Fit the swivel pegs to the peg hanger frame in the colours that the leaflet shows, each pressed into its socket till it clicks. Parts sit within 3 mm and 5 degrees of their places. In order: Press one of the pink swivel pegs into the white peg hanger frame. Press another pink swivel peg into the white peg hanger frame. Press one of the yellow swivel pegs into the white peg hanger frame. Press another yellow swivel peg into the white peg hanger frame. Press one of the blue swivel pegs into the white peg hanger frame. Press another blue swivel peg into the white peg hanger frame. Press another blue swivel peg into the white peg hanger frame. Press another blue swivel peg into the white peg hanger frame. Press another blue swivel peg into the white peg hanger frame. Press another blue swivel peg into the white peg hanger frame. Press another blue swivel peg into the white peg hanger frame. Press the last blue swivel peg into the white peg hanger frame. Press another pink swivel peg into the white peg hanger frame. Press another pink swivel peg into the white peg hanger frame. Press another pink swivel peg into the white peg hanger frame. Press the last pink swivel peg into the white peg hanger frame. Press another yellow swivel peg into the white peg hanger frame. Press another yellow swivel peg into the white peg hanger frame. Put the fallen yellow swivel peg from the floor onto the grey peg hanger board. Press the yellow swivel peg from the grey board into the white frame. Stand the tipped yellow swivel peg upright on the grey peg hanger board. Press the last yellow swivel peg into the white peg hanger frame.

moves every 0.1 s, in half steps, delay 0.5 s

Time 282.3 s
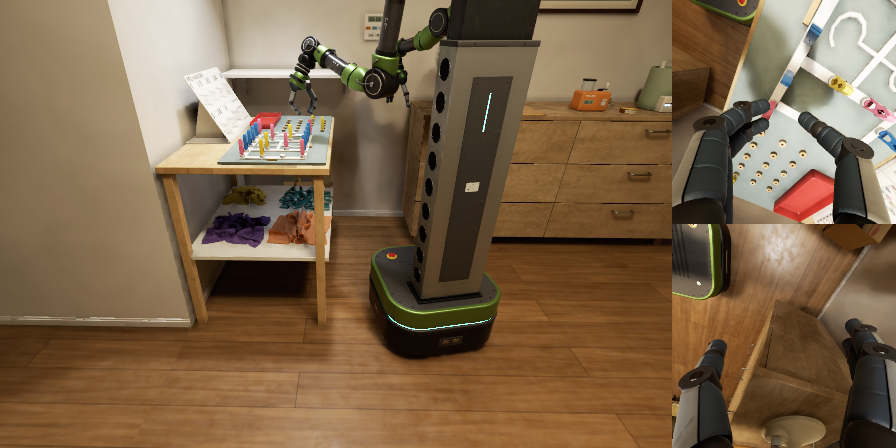C529 R576579719506600503449500586126t500425646i512574647m488574647e609493664 L466574636510599504409510461031t500525645i512476647m488476647e538540584

L520566532
L509564513
L504550502
L502532499
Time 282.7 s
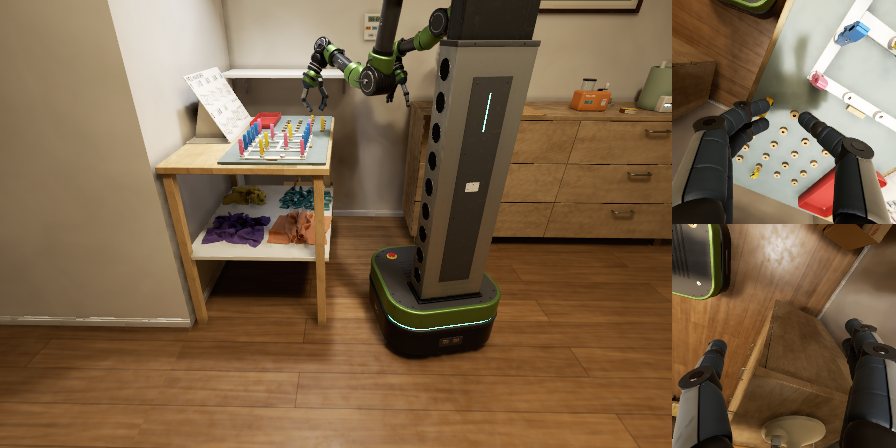C529 R576579719506600503449500586126t500425646i512574647m488574647e609493664 L477575657509600503408510462031t500525645i512476647m488476647e535539592

L503518498
hold
hold
hold
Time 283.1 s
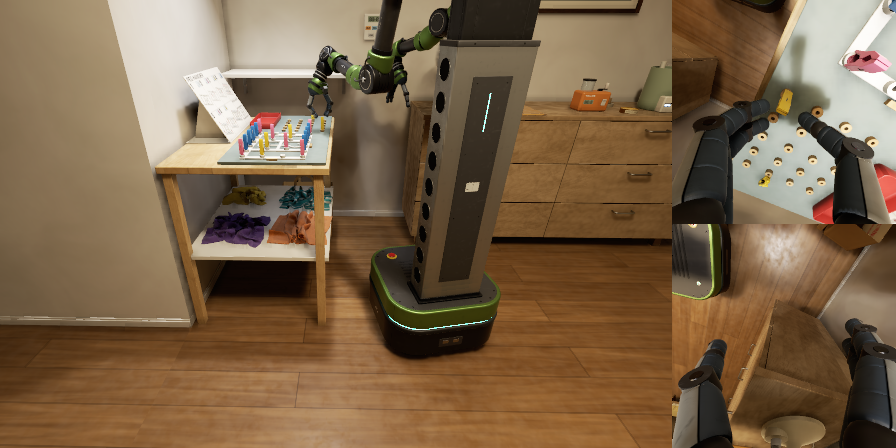C529 R576579719506600503449500586126t500425646i512574647m488574647e609493664 L481586665510599503408510463031t500525645i512476647m488476647e535538595

hold
Lt500495500i500505500m500505500
L502498499501498502500
Lt500495500i500505500m500505500
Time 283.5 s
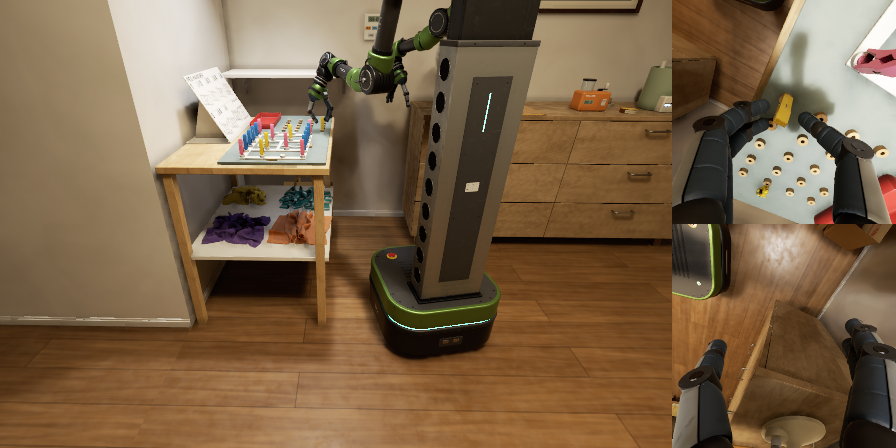C529 R576579719506600503449500586126t500425646i512574647m488574647e609493664 L481589665510599504408511463031t500525645i512476647m488476647e535538594

Lt500495500i500505500m500505500
L502498499500500500500t500495500i500505500m500505500
Lt500495500i500505500m500505500
Lt500495500i500505500m500505500
L502496499t500495500i500505500m500505500
